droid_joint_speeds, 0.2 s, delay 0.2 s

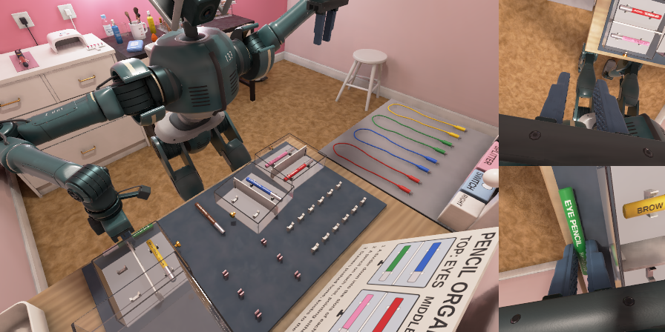R joints 109 101 -111 126 -94 90 -64, 292 -423 21, 0 0 -100, 100 0 0, 11. L joints 147 50 -101 102 -46 114 -122, 323 235 355, 0 0 -100, 0 -100 0, 28. Torso joints 254. Base. Camera 761 -393 599, -56 45 -70, 65 76 -3

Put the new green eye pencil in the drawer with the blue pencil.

[0.09, -0.01, 0.24, 0.01, 0.18, 0.27, 0.14, 1.00, 0.00, 0.00, 0.00, 0.00, 0.00, 0.00, 0.00, 0.74, 0.000, 0.000, 0.000, 0.00]
